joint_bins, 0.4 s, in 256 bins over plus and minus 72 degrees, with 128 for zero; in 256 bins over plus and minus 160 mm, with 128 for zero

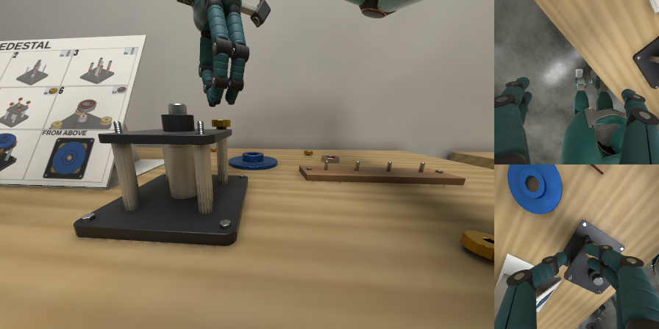R joints 120 80 -69 123 -66 96 82, 396 -196 140, 0 1 -100, -99 17 0, 26, tips 0 -23 145, 12 19 146, -12 23 147. L joints 120 72 -54 129 -58 102 1, 330 150 179, 0 0 -100, 0 -100 0, 126, tips 0 75 145, 12 -74 147, -12 -74 147. Torso joints 405. Base. Camera 170 -60 101, 74 -62 -26, -65 -76 0

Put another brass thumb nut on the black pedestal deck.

118 123 126 96 114 131 40 70 128 127 128 128 129 128 128 128 128 128 128 128 128 128 128 128 255 128 128 128 128 128 128 128 128 128 128 128 128 128
